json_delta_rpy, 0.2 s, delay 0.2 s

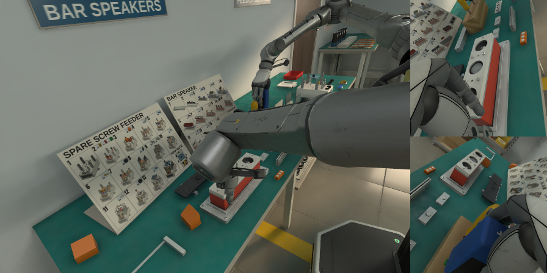R 594 -231 169, -1 1 -100, 21 98 0, 54, tips 13 15 134, 26 85 136, 7 86 135, -11 46 65. L 534 366 123, 0 0 -100, -33 95 0, 7, tips 16 -34 135, 17 -67 135, 7 -47 80, -11 -43 71. Base. Camera 354 772 565, 44 -75 -49, -89 -45 -11

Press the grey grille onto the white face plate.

{"right": {"position": {"x": -0.1, "y": 0.1, "z": 29.6}, "grip": 0.53, "ring": {"ring_x": 0.0, "ring_y": -1.5, "ring_z": 0.9}}}
